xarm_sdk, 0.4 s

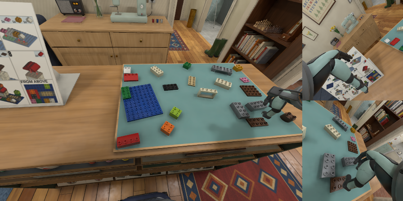R 408 -437 51, 0 0 -100, 71 -70 0, 25, tips 14 13 91, 13 65 92, 5 37 63. L 504 276 333, 0 0 -100, -100 0 0, 81, tips 13 10 103, 18 -89 104, 3 -90 105. Base. Head -9 32. Camera 253 -14 342, 62 -13 -77, -14 -99 5
right.set_servo_cartesian([408.2, -437.1, 51.5, -179.9, 0.0, 45.4])
right.set_gripper_position(263)
right.move_thumb(13.5, 13.4, 90.6)
right.move_index(13.2, 65.4, 91.5)
right.move_middle(4.8, 36.6, 62.9)
left.set_servo_cartesian([503.6, 276.0, 332.6, 179.9, 0.0, -90.0])
left.set_gripper_position(850)
left.move_thumb(12.7, 10.3, 103.3)
left.move_index(17.8, -89.0, 104.3)
left.move_middle(3.5, -89.5, 105.3)
base.move(0.0, 0.0, 0.0)
head.move(-8.5, 31.6)

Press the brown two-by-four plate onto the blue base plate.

right.set_servo_cartesian([401.1, -433.7, 48.3, -179.9, 0.1, 60.0])
right.set_gripper_position(262)
right.move_thumb(13.5, 13.5, 91.1)
right.move_index(13.1, 64.5, 90.8)
right.move_middle(4.8, 36.6, 62.8)
left.set_servo_cartesian([503.2, 276.2, 332.5, 179.9, -0.1, -90.0])
base.move(-0.1, 0.1, 0.0)
